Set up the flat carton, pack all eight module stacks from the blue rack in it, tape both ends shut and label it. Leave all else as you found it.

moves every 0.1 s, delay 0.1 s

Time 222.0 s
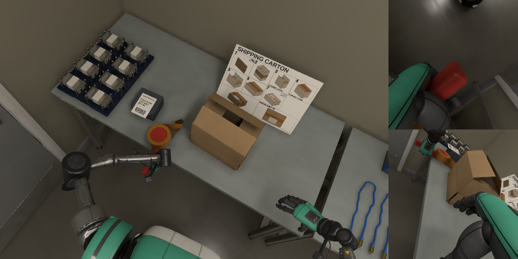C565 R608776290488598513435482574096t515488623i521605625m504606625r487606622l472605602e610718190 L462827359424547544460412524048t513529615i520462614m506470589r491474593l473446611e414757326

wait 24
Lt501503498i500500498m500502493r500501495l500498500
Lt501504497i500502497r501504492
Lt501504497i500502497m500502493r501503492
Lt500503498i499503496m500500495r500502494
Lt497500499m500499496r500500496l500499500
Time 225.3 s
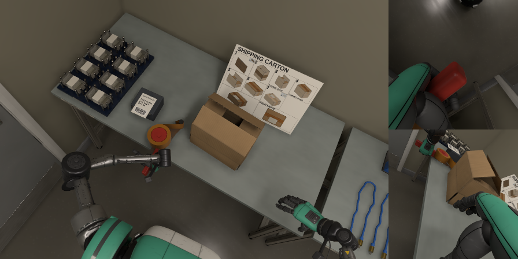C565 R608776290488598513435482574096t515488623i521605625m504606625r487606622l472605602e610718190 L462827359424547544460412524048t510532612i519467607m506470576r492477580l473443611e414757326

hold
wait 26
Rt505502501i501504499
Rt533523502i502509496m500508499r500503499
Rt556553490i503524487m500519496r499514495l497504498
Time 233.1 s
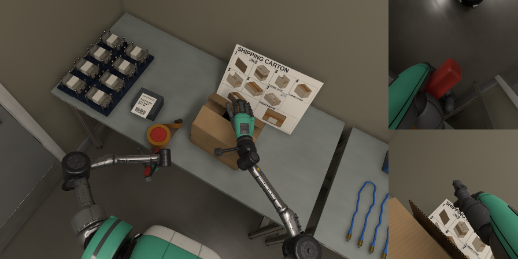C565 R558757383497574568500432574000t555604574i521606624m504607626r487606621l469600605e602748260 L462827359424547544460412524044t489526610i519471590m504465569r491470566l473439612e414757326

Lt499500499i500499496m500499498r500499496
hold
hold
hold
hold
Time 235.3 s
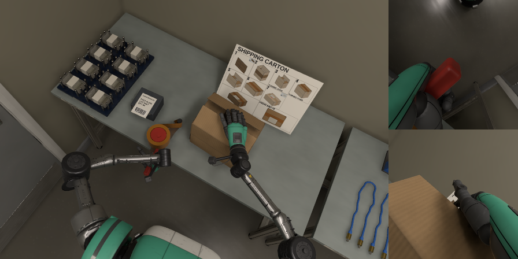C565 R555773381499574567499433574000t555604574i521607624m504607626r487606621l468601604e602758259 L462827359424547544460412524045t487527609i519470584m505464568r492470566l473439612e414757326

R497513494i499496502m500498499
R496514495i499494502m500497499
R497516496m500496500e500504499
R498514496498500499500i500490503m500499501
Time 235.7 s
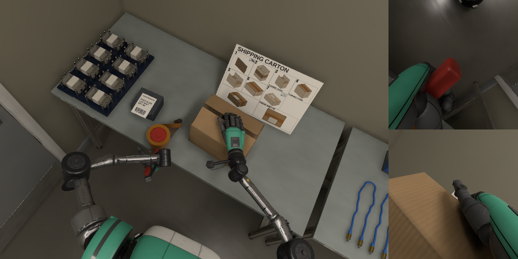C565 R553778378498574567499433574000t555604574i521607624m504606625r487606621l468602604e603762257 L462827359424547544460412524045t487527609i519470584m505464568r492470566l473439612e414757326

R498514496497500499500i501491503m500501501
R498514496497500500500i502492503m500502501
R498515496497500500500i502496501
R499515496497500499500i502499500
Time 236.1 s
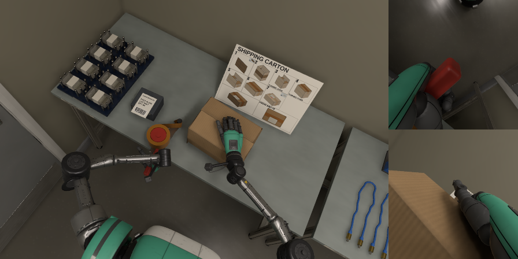C565 R552783377499576566499434575000t555604574i521603625m504606625r487606621l468602604e603763257 L462827359424547544460412524045t487527609i519470584m505464568r492470566l473439612e414757326

R498514497497500499500i501502499
R498512497i500506498
Ri498506498m500498500
Ri498504498m500494500
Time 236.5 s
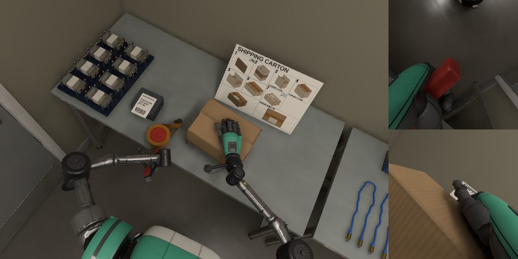C565 R552786376499577564499436577000t555604574i522608623m504609625r487607621l468602604e603764256 L462827359424547544460412524045t487527609i519470584m505464568r492470566l473439612e414757326

R499506500i498497501m500490501r501498501
Ri499493503m500487502r502497502
Ri500493503r502495503
Rt499498504r502494503
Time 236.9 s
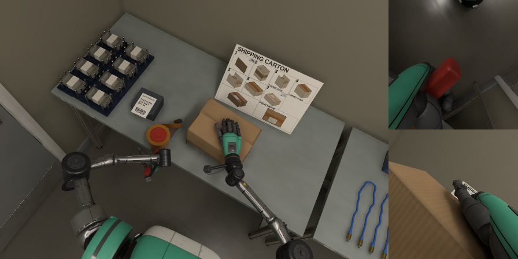C565 R552786376499577564499436577000t555604574i519610622m504610624r487608621l468603603e603764256 L462827359424547544460412524045t487527609i519470584m505464568r492470566l473439612e414757326

Rt497496509
Rm500489503r501494501
Rt497497506m500490503r500498500
Rt497499503r500501498
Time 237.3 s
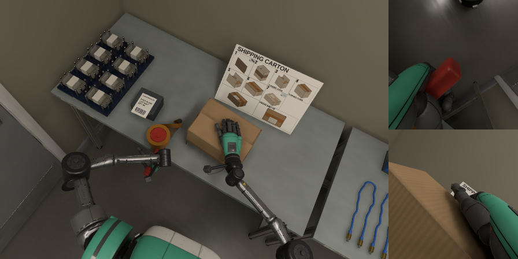C565 R552786376500576565499435576000t554601580i520608623m504608624r488607623l468603603e603764256 L462827359424547544460412524045t487527609i519470584m505464568r492470566l473439612e414757326

Rt498499503m501489502r499503498
Rm501487502r499503497
Rr499501499
Rm501486502r500499501
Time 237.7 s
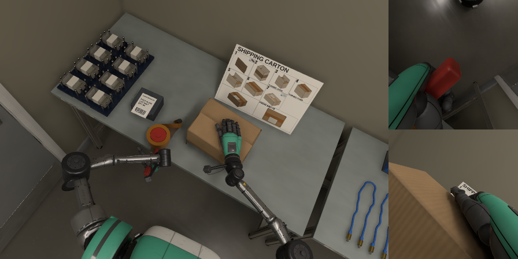C565 R552786376500576565499435576000t550599586i520608623m504609625r487609620l468603603e603764256 L462827359424547544460412524045t487527609i519470584m505464568r492470566l473439612e414757326

hold
hold
Rt499500501r500499501
hold
hold
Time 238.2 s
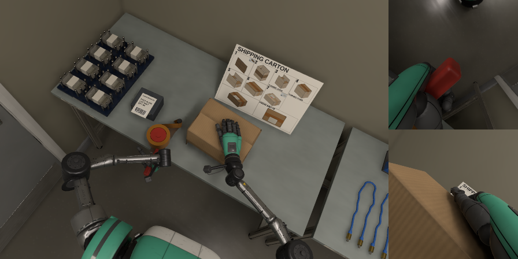C565 R552786376499576565499435576000t549598586i520608623m504608625r487608622l468603603e603764256 L462827359424547544460412524045t487527609i519470584m505464568r492470566l473439612e414757326

Rt498499501
hold
Rt500500501
hold
Rl500499500
Rt499500501
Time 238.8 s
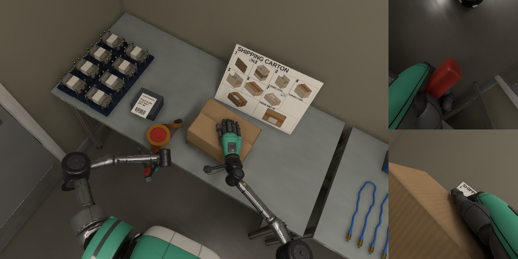C565 R552786376499576565499435576000t548598587i520608623m504608625r487607622l468603603e603764256 L462827359424547544460412524045t487527609i519470584m505464568r492470566l473439612e414757326

Rl500498501
Rl501497502
Rt499500501
Rl500499500
Rt499500501m500486502l500502499
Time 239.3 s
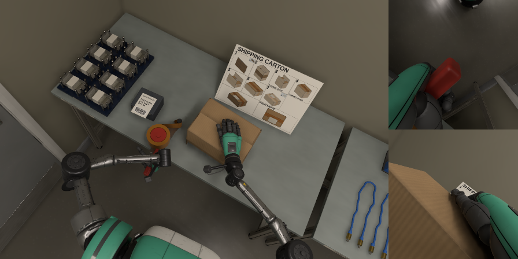C565 R552786376499576565499435576000t547597588i520608623m504608625r487607622l469600605e603764256 L462827359424547544460412524045t487527609i519470584m505464568r492470566l473439612e414757326

Rt498500501l500501499
Rl500499501
Rl500499501
Ri499501499m500496501r500504498
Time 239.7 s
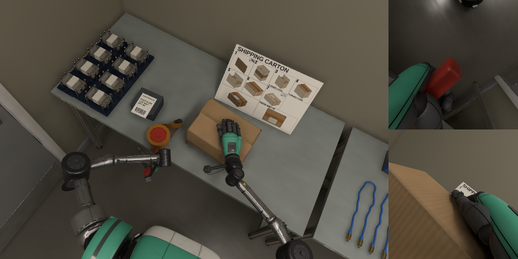C565 R552786376499576565499435576000t545597590i520608623m504608625r487607622l468600604e603764256 L462827359424547544460412524045t487527609i519470584m505464568r492470566l473439612e414757326

Rt498500501i499504498m500501501l499506497
Rt499500501i500505498m500504500r500503499
Ri501506498m501504500
Rt498499502i503505498m502505500
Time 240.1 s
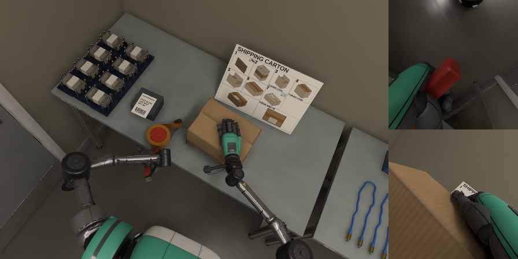C565 R552786375499577564499436577000t543598589i518611622m503612625r487611620l468604603e603764256 L462827359424547544460412524045t487527609i519470584m505464568r492470566l473439612e414757326

Ri504501499
Ri504498501m502499501
Ri502493503m501493501r501496501
Ri500495503r501494501
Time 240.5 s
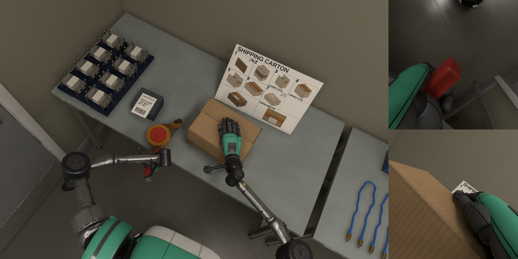C565 R552787375499577564499436577003t541599589i522615620m504619624r486613620l468606601e603764256 L462827359424547544460412524045t487527609i519470584m505464568r492470566l473439612e414757326

hold
hold
hold
hold
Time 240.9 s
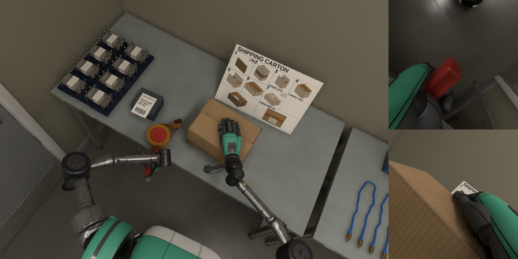C565 R552787376499577564499436577001t541598590i522613621m504616624r487610620l467606601e603764256 L462827359424547544460412524045t487527609i519470584m505464568r492470566l473439612e414757326

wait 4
L500494500
L500488500
L500481500
L500477500t490496498i500499496
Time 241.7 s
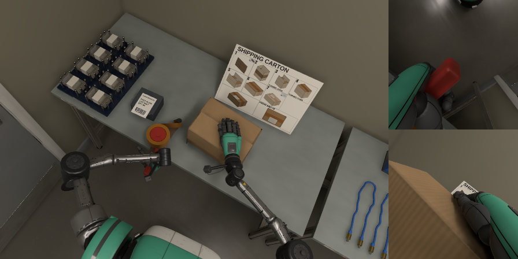C565 R552787376499577564499436577001t541598590i522613621m504615624r487610620l467606601e603764256 L462824359423547544460412524045t487527609i519470584m505464568r492470566l473438612e414757326

L501474501
L501474501501499499500t490496498
L505475502500495495500t493496498i500499497
L509476503499491490500t497497500i500499497e497489499
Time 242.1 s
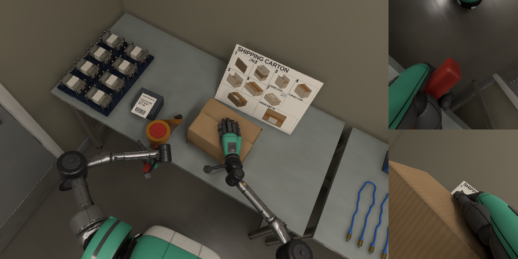C565 R552787376499577564499436577001t541598590i522613621m504615624r487610620l467606601e603764256 L462816359423547544460412525042t477523607i519469580m505464568r492470566l473438612e412754326

Ri498498501m499497501r500501501 L515476505499488488500t501500501i501499497
Rt500499502i496496502m498495501r500500501 L520474505499488488500
Ri495494502m498493502r500499502 L524475505499488488500
Rt499499502i495494502m499491502r501499501 L524474507499488488500
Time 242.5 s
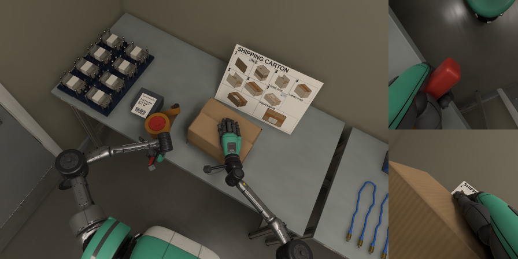C565 R552787376499577564499436577001t541598590i519613621m503615624r487612620l467606601e602764256 L469805360426561529443420520036t477517610i520468576m505464568r492470566l473438612e413750327

Rm501489502r501498501 L521475507498488488500
Rt498499502i500495502m502488503 L518476507498488488500
L515476507498488489500
L514476508498488489500
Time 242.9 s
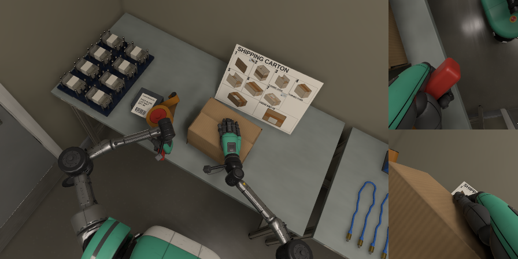C565 R552787376499577564498436577000t539598591i517611622m503613624r487611621l467606601e602764256 L477796362433573513428432512036t478517610i520468576m505464568r492470566l473438612e417748329

L513476508498488489500
Ri504499501m501501500r499501498l503501500 L513477508498488489500
Ri505496502m502501500r499503497 L512477508498488489500
Ri506494503r499504497 L512477508498488489500
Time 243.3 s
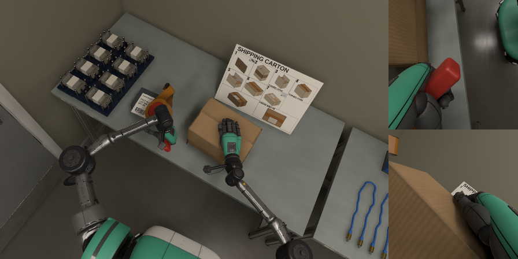C565 R552787376499577564498436577000t538598591i518611622m503613624r487611621l467606601e602764256 L482788365442582500418442503037t478518610i520468576m505464568r492470566l473438612e418747329

Ri505494503m502498500r500501500 L511478508498488489500e499493500
Rm501495500r500498501 L511478508498488489500
Ri502493503m499494501 L511478509498488489500
L512477509497489489500
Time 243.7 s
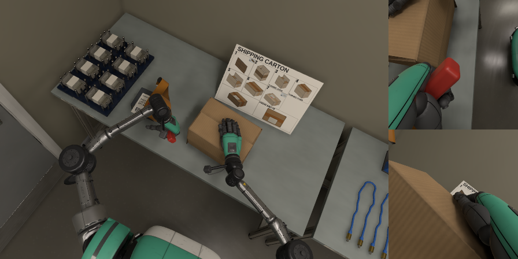C565 R552787376499577564499436577001t539598591i522612622m505615623r487612619l471606601e603764256 L488778368459590485410457489037t478518610i520468576m505464568r492470566l473438612e419745330

R499504500498499500500 L512478509497489489500
L511479508497489490500
L511478509497488490500
L510479508498489490500
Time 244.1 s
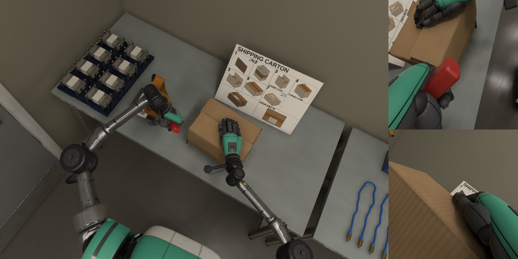C565 R552787376499577564499436577000t539597591i522611622m504614624r487611619l470606601e603764256 L493771370475593475407469478037t477518610i520468576m505464568r492470566l473438612e420744330

L506486506499493494500
L502494502
Lt504508497i500499496
Lt506509497i500499497
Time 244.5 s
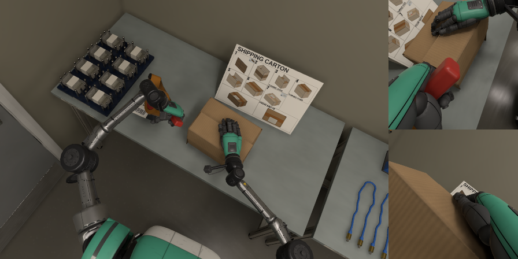C565 R552787376499577564499436577000t539597591i522611622m504614624r487611619l470606601e603764256 L496765372487594469408477469038t477519610i520467576m505464568r492470566l473438612e421743331

L500499501503500501500t508509498i500498497
Lt504504499i500498497
L503494502501498499500t502500501
L507486505499494494500t504498503i500498497
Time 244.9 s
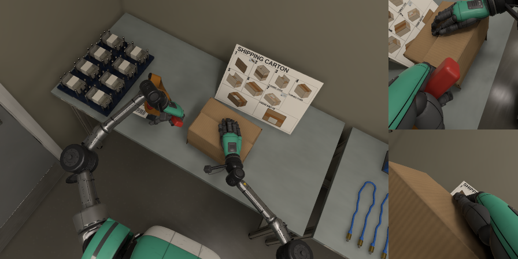C565 R552787376499577564499436577000t539597591i522611622m504614624r487611619l470606601e603764256 L496765372487594470408477469048t485528607i520465572m505464568r492470566l473438612e420743330

L510479508497490491500
L511477509496489490500
L512477509496489490500
L512478508497489489500e500496500
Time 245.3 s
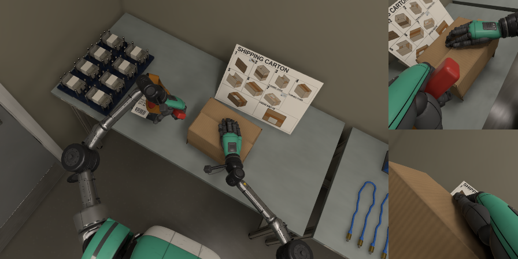C565 R552787376499577564499436577000t539597591i522611622m504614624r487611619l470606601e603764256 L501757375504593463410487458047t489526610i520464569m505464568r492470566l473438612e422743331

L511478509497489489500
L510477509496489489500
L511478510495489490500
L512477510495490490500
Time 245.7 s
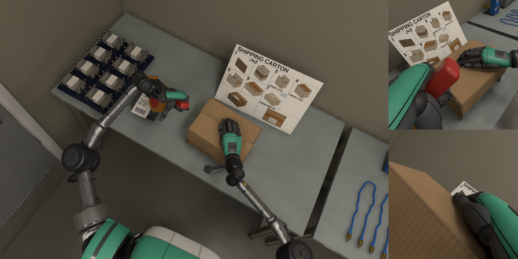C565 R552787376499577564499436577000t539597591i522611622m504614624r487611619l470606601e603764256 L506750378522588459416496446047t489526610i520464569m505464568r492470566l473438612e422742331

L512477510496490490500
L512477509496490490500
L512477510495489489500
L512477511495489489500e501497500
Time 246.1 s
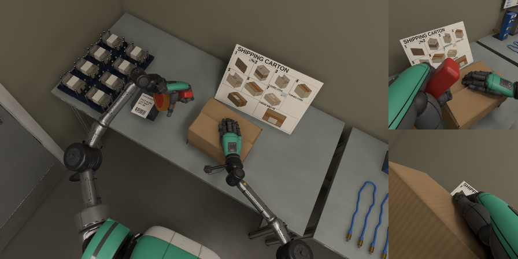C565 R552787376499577564499436577000t539597591i522611622m504613624r487611619l470606601e603764256 L512740382542580456424504435047t489526610i520464569m505464568r492470566l473438612e424742331

L511477511495490490500
L510476510495490490500
L510476509494490489500
L511478509494490489500
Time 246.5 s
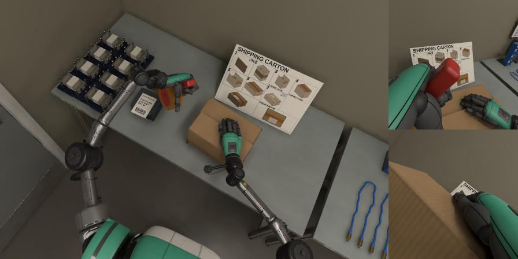C565 R552787376499577564499436577000t539597591i522611622m504613624r487611619l470606601e603764256 L518729387563565458438510422047t489526610i520464569m504464568r492470566l473439612e425741332

L511478510494490489500
L511477510495490489500
L510477510494491489500
L511478510494491490500e503496501
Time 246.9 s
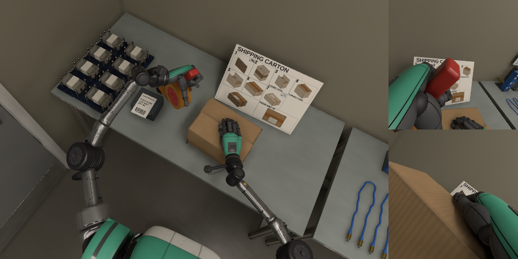C565 R552787376499577564499436577000t539597591i522611622m504613624r487611619l470606601e603764256 L523719391578549462451511414047t489526610i520464569m504464568r492470566l473439612e426742332

L511478511494490489500
L511477511494490489500
Ri498500500m499499501r500500501l498500500 L511476510494491488500
Rt499500501i496500500 L511477510494492488500
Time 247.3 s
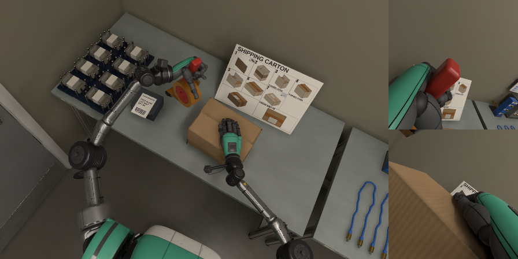C565 R552787376499577564499436577000t539597591i522611622m504614624r487611619l470606601e603765256 L528709396590532469464510407047t489526610i520464569m504465568r492470565l472439612e427741333

Rt498499501i494499500m498498502 L511479510494492489500
Rm499496503r501499500 L512478511494491489500
Ri498495502m500493503r501498501 L512481509494492490500
Ri502493503m502491503r502497501 L509484506495493492500t490499496i500498498e503492499
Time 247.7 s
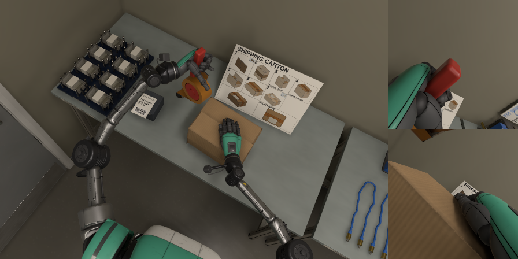C565 R552787376499577564498436577001t536598591i516613621m502616625r487612620l468606601e603764256 L533700401597513478477506403047t489526610i520463569m504464567r492470564l472439612e431740334

L505489504497495495500t490500495
Lt490500495i501498498
Lt490498495i501498498
Lt492496497i501498497
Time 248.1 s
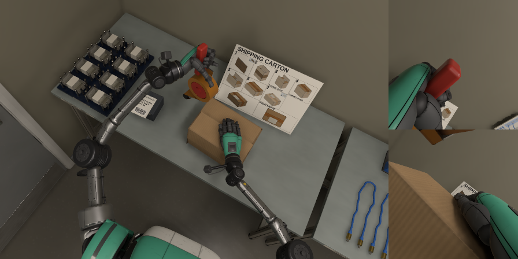C565 R552786376499577564498436577000t537597591i518610622m503614625r488610621l468606601e603764256 L535696402598506483482504402047t478525605i520462567m504464567r492470564l472439612e432738334

Lt496496500
L500499500499500500500
L501498499
L509497494499499501500
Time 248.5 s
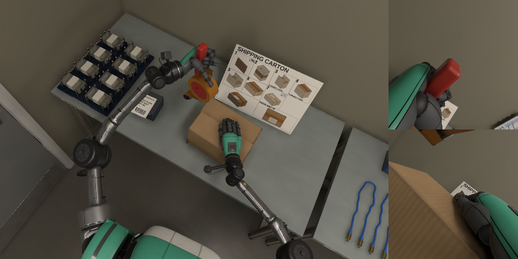C565 R552786376499577564498436577000t537597591i518610622m503614625r488610621l468606601e603764256 L535696402598505483483503402043t473521605i521461566m504464567r492470564l472439612e432738334

L519494488500498501500
L530492482501497501500
L536493478501496501500
L538493476501495501500e512481499
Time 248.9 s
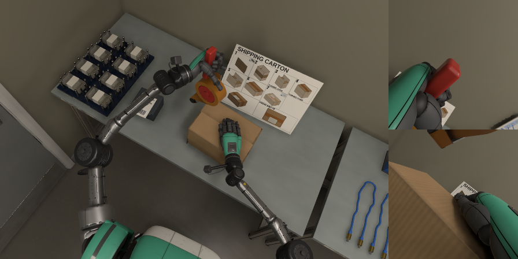C565 R552786376499577564499436577000t537597591i518610622m503614625r488610621l468606601e603764256 L542694398599506485485504401043t473521605i521461566m504464567r492470564l472439612e434735334

L538493476501495501500
L538494477501495501500
L538495476501495501500
L538497475501495501500
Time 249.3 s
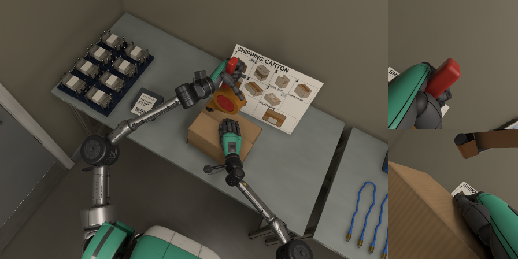C565 R552786376499577564499436577000t537597591i518610622m503614625r488610621l468606601e603764256 L560692387600507493492506400043t473521605i521461566m504464567r492470564l472439612e440729333

L538497474501495501500e529493499
L539499474501497502500
L538500474501499502500
L537501475501500502500e529494495
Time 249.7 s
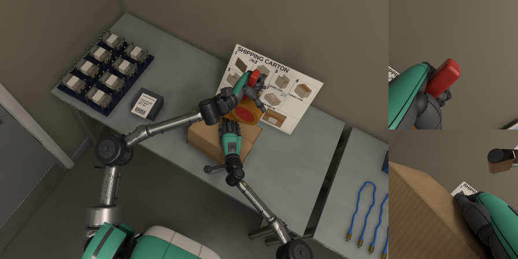C565 R552786376499577564498436577000t537597591i518610622m503614625r488610621l468606601e603764256 L576691376600508498497508400043t473521605i521461566m504464567r492470564l472439612e452727333

L536503476501499503500
L536503475501499503500
L537505473501500502500e531494491
L537507473501500502500
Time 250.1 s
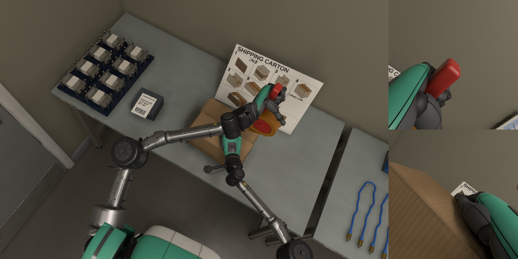C565 R552786376499577564498436577000t537597591i518610622m503614625r488610621l468606601e603764256 L591693366599511498497509400043t473521605i521461566m504464567r492470564l472439612e464725331

L536509475502500503500
L534511477502500503500
L530513480501500503500e526498487
R500507499 L525516483501500503500
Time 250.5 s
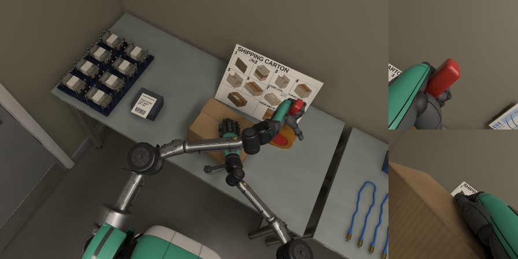C565 R552786376499577564498436577000t537597591i518610622m503614625r488610621l468606601e603764256 L604696357599513498497512401043t473521605i521461566m504464567r492470564l472439612e477725326

R500508499497500500500 L519517486501500503500
R500511499 L515525489501499503500
R500511500496500499500 L513523490501500502500
R500512500i502500500m500499499r498501500l502499501 L511526493501500502500
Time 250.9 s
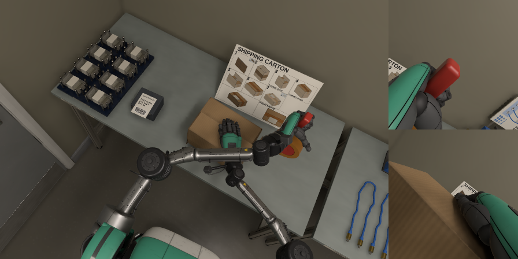C565 R552787375499577564498436577000t536598591i518611622m504615625r488610621l468606601e602763256 L614705350599516499497514401043t473521605i521461566m504464567r492470564l473439612e484726323

R500513500i504498501m500499499r497501499 L509526495501500502500e505509499
Ri505494503m500499499r496501499l502500500 L505525499
R500511500496500500500i506494503m500495501r496498500 L501522501500500502500
Ri507494503m501490502r497495502 L499521502
